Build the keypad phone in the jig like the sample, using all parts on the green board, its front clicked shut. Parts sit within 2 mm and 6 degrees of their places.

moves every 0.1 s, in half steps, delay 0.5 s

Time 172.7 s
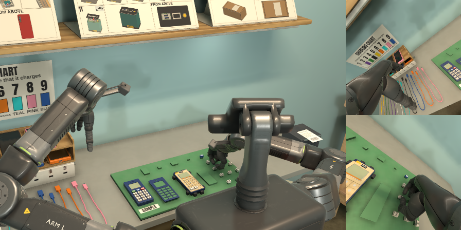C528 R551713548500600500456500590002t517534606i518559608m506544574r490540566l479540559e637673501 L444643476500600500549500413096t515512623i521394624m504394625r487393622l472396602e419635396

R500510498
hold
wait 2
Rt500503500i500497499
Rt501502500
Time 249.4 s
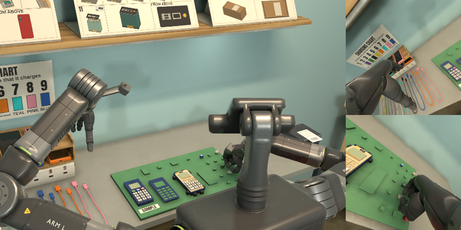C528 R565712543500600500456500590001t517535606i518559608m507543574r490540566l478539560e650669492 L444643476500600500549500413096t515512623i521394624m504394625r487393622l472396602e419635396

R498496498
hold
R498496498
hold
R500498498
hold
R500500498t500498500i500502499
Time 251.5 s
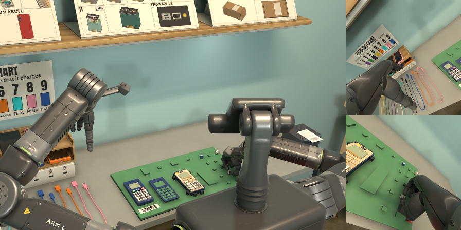C528 R565715543501600500456500590003t517533606i518560608m507543574r490540566l478539560e649670492 L444643476500600500549500413096t515512623i521394624m504394625r487393622l472396602e419635396

Rt500501499i500498499m500500498r500500499l500500499
Rt500501500i500499500m500501501r501500500l500501500
Rt500501499i500497499m500501500r500500499l500500499
Rt500501501i500499501m500500502r500500501l500500501
Rt500501500i500499499m500500501
Ri500498499m500500498r500501498l500500498
Rt501502499m500500497r500500497
Rm500500497
Rm500500497r500500497l501501498
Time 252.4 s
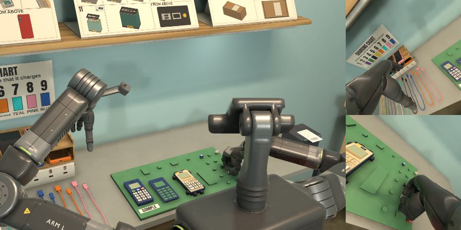C528 R565715543500600500456500590000t517536606i519557608m506543574r490540565l479539559e649670492 L444643476500600500549500413096t515512623i521394624m504394625r487393622l472396602e419635396

Rt500502499m500500497l501501498
R500492498m500500497r500501498
R500484498r500501498l500500498
R489468492
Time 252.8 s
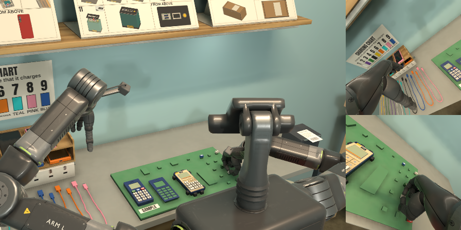C528 R565715543500600500456500590000t517536606i519556608m506543572r490541564l478539558e649670492 L444643476500600500549500413096t515512623i521394624m504394625r487393622l472396602e419635396

R469452480497500496500
R441452468495500493500
R419470457494500489500
R406488449494500487500e397528559
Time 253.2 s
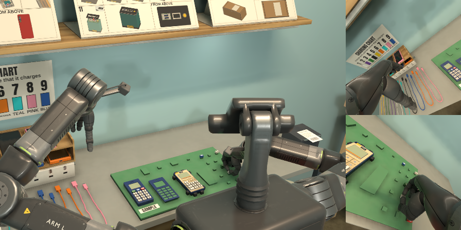C528 R565715543501600500456500590000t518536606i519556608m506543569r490541561l479540555e649670492 L444643476500600500549500413096t515512623i521394624m504394625r487393622l472396602e419635396

R401496445494500487500
R406498447492500487500
R406502447492500487500
R419512453494498489500
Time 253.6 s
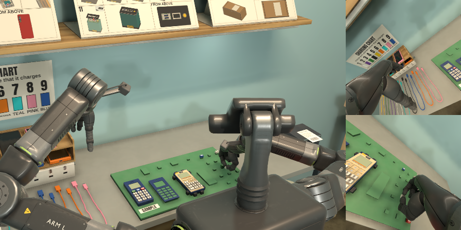C528 R559707540502600498457502590000t518536606i519556608m506543568r490541560l479540554e643672497 L444643476500600500549500413096t515512623i521394624m504394625r487393622l472396602e419634396

R438526464497498490500
R467526480497500494500
R489512492
R500502498
